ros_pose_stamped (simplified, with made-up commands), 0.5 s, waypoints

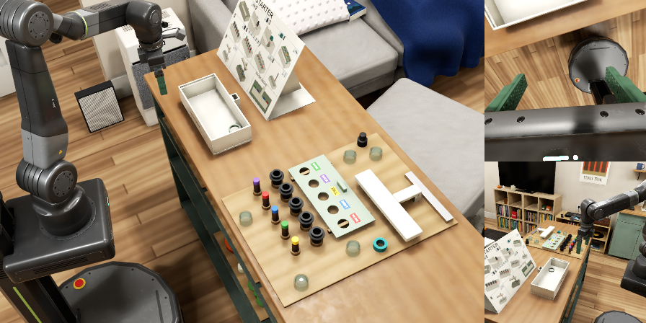R 414 275 282, 0 0 -100, 0 -100 0, 110. Base. Camera 413 -1131 1432, 10 65 -75, 97 -24 -8
pose: {position: {x: 0.4143, y: 0.2745, z: 0.2822}, orientation: {x: 1.000, y: 0.000, z: 0.000, w: 0.001}}
gripper: {position: 0.1100}
base: {forward: 0.0000, left: 0.0000, turn_left: 0.000}

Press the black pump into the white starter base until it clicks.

pose: {position: {x: 0.4146, y: 0.2745, z: 0.2821}, orientation: {x: 1.000, y: 0.000, z: 0.000, w: 0.001}}
base: {forward: 0.0998, left: -0.1168, turn_left: 0.096}
